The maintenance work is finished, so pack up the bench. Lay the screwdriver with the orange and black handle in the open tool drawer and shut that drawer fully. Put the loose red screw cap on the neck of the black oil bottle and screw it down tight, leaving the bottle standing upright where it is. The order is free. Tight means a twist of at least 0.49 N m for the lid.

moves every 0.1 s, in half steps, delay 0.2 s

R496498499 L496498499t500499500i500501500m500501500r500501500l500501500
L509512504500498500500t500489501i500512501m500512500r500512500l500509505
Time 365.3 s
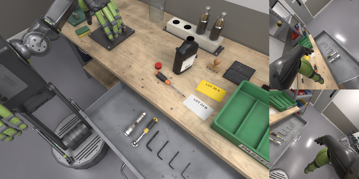C558 R416581287500600500572500431096t515488623i521606624m504606625r487607622l472604602e345543248 L466576355499600501428499569096t515512623i521394624m504394625r487393622l472396602e435573430

L529536509500494500500i500513501l500508504
L548562514500488500500t500485501i500513501m500512500r500512500
L561578519500486500500t500487500i500511500m500512500r500512500l501510504
L570588520500484500500t500495501i500502500m500501500r500507500l500505502
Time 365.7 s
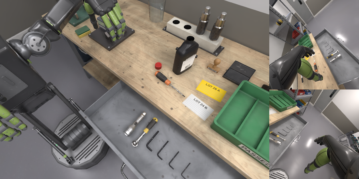C558 R416581287500600500572500431096t515488623i521606624m504606625r487607622l472604602e345543248 L471581356499600501426499567082t515502624i521406625m504404625r487404622l472404607e437577430

R498498499 L574594519501484498500t500485500i500508500m500505500r500507500l500506501e556650448
L575598517501482498500t500496500i500501500m500501500l500503500e524628464
L574600519503480499500t501485499i500508500m500506500e498602482
L565588520503470499500t500504500i500500499e488562498
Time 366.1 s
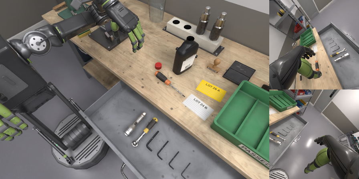C558 R417581287500600500572500431096t515488623i521606624m504606625r487607622l472604602e345543248 L486601360499600500419499558061t515489625i521415626m504411625r488414622l473413610e448604424

L554570516501452498500t500505500e486524510
L548560514501440498500i500498500
L545556511501436498500
L547556507501436498500
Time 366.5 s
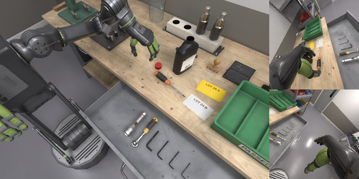C558 R416581287500600500572500431096t515488623i521606624m504606625r487607622l472604602e345543248 L500620364499600500406499533058t515489625i521416625m504415625r488415622l473413609e447618422

R498500499 L545556506501438498500e509468499
L542554507498442499500e516480487
L540550508498444499500
L535546509501450498500
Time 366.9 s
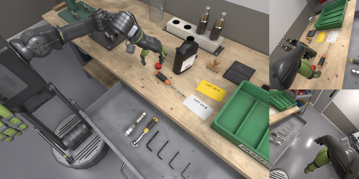C558 R416581287500600500572500431096t515488623i521606624m504606625r487607622l472604602e345543248 L510633366499600501401499488060t515491625i521416625m504416625r488415622l473413609e447613423

L530542505501456498500
L526536504500462500500
L522530504500466500500
L518524504500472500500
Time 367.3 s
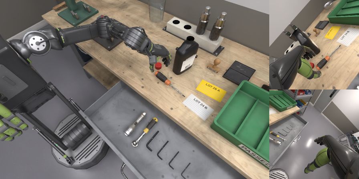C558 R417581287500600500572500431096t515488623i521606624m504606625r487607622l472604602e345543248 L518643367500600500412500453060t515491625i521416625m504416625r488415622l473413609e452618415

L512520502500478500500
L507512503501486498500
hold
hold
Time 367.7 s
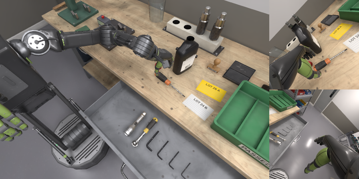C558 R416581287500600500572500431096t515488623i521606624m504606625r487607622l472604602e345543248 L522648368500600500422499437060t515491625i521416625m504416625r488415622l473413609e455624408

L496496500500500500500
hold
L498504499r500502500l500502500
L501530503t500494500i500503500m500502500
L502556505500498500500t500500499i500501500m500501500
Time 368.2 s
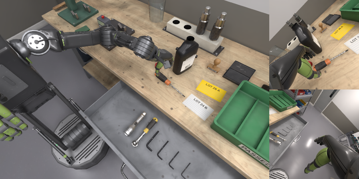C558 R416581287500600500572500431096t515488623i521606624m504606625r487607622l472604602e345543248 L522649368500600500423500436060t515491625i521416625m504416625r488415622l473413609e455624407

L502564505t500493500i500504500m500502500
L501558503t500501500i500500499
L500548500500500500500i500499500
L498536499i500498500
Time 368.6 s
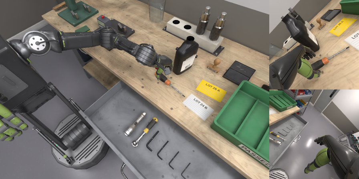C558 R417581287500600500572500431096t515488623i521606624m504606625r487607622l472604602e345543248 L523662369500600500424500436053t515486625i521419625m504417625r488417622l473415609e453628408

L496518499
hold
hold
hold
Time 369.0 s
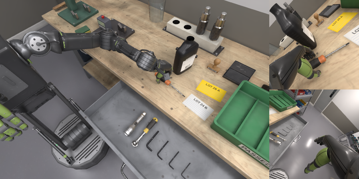C558 R416581287500600500572500431096t515488623i521606624m504606625r487607622l472604602e345543248 L523667369500600500424500436056t515488625i521417625m504418625r488417622l473415609e452630408

hold
hold
L496492500
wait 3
L498500499
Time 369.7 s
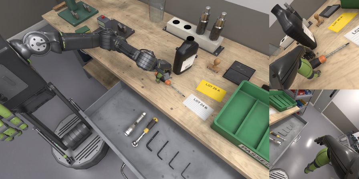C558 R416581287500600500572500431096t515488623i521606624m504606625r487607622l472604602e345543248 L523667369500600500424500436056t515488625i521417625m504418625r488417622l473415609e452630409

L498504499
L498506499
L497508501
L497510501
L498510499e499498502
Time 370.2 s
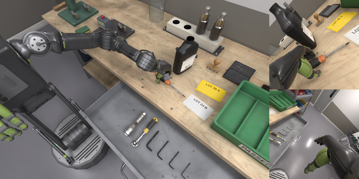C558 R416581287500600500572500431096t515488623i521606624m504606625r487607622l472604602e345543248 L523668369500600500424500436056t515488625i521417625m504418625r488417622l473415609e452631408

L498496499e500500500
L496496499
hold
hold
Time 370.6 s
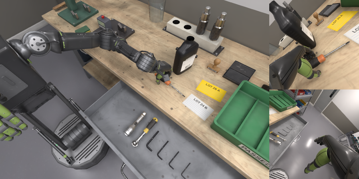C558 R416581287500600500572500431096t515488623i521606624m504606625r487607622l472604602e345543248 L523669369500600500423500436056t515488625i521417625m504418625r488417622l473415609e452630409

hold
hold
L496494500t500498500i500502500m500502500r500502500l500503500
L496492500t500495500i500505500m500505500r500505500l500505500
L498492499i500505500m500505500r500505500l500505500
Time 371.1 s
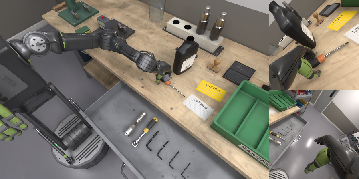C558 R416581287500600500572500431096t515488623i521606624m504606625r487607622l472604602e345543248 L523669369500600500423500436056t515488625i521417625m504418625r488417622l473416609e452631409

L498494499t500496500i500505500m500505500r500505500l500505500
Lt500496500i500505500m500505500r500505500l500505500
Lt500496500i500505500m500505500r500505500l500505500
Lt500496500i500505500m500505500r500505500l500505500
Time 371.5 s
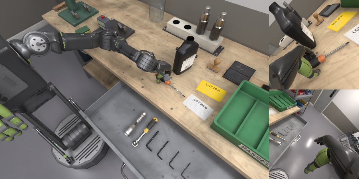C558 R416581287500600500572500431096t515488623i521606624m504606625r487607622l472604602e345543248 L523668369500600500424500436046t515484625i521423625m504424625r488423622l473422609e452631408

Lt500496500i500505500m500505500r500505500l500505500
Lt500495500i500505500m500505500r500505500l500505500
Lt500495500i500505500m500505500r500505500l500505500
Lt500495500i500505500m500505500r500505500l500505500
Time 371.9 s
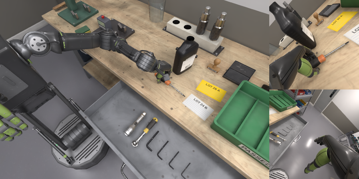C558 R416581287500600500572500431096t515488623i521606624m504606625r487607622l472604602e345543248 L523668369500600500424500436035t515479625i521429625m504430625r488429622l472428609e452631408

Lt499499500i500505500m500505500r500505500l500505500
Lt500493498i500503499m500502499r500505500l500504500
Lt501480494i500508497m500504498
Lt503468489i499513496m500506497r500504499
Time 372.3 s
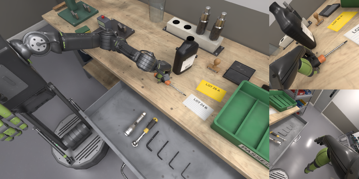C558 R416581287500600500572500431096t515488623i521606624m504606625r487607622l472604602e345543248 L523668369500600500424500436029t515477625i521434626m504434626r488435622l472435609e452630409

Lt503466488i499515495m500508497r500505498
Lt502468488i499517495m501509497r501506498l500501500
L496494500i500518494
L494478498500502500500
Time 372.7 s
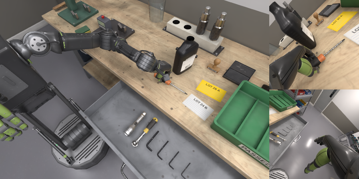C558 R416581287500600500572500431096t515488623i521606624m504606625r487607622l472604602e345543248 L523668369500600500424500436025t517473624i520433625m504434625r487436622l472436609e452631408

L491458495500504500500t500469488
L479442488500512500500
L462440477501520498500
L435460463501534498500
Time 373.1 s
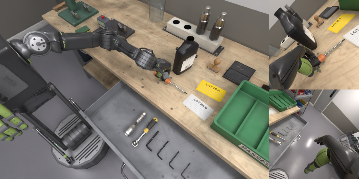C558 R417581287500600500572500431096t515488623i521606624m504606625r487607622l472604602e345543248 L521661367499600500421500439025t517473624i521433625m504434625r488436622l472437609e452628409

L409488451500546500500
L397502444500552500500
L393504443500554500500e480468542
L394504441500556500500t499469488e485464535
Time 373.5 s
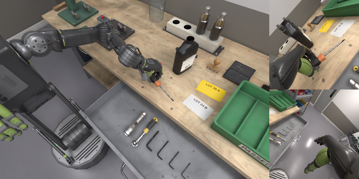C558 R416581287500600500572500431096t515488623i521606624m504606625r487607622l472604602e345543248 L507657359500600500408500461025t517473624i521433625m504434625r488436622l472437609e450625415

L398506441499556502500
L410516445499556502500
L424530452500554500500
L438558466500552500500
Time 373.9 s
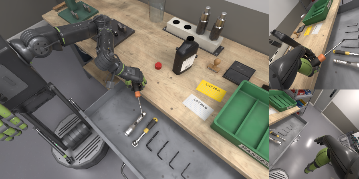C558 R416581287500600500572500431096t515488623i521606624m504606625r487607622l472604602e345543248 L483660346500600501400500506025t517473624i521433625m504434625r488436622l472437609e446618423

L447584482499548502500
L454596498497542501500
L460598509498536499500t498469488e474498524
L467594513500530500500e474514518
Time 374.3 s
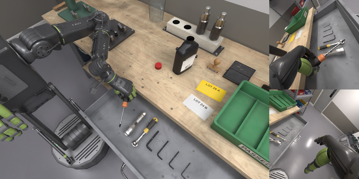C558 R416581287500600500572500431096t515488623i521606624m504606625r487607622l472604602e345543248 L472673342500600501407499538025t517473624i521433625m504434625r488436622l472437609e443617427

L477584511500524500500e474530512
L487572506e474544507
L492562504498504499500
L496550500
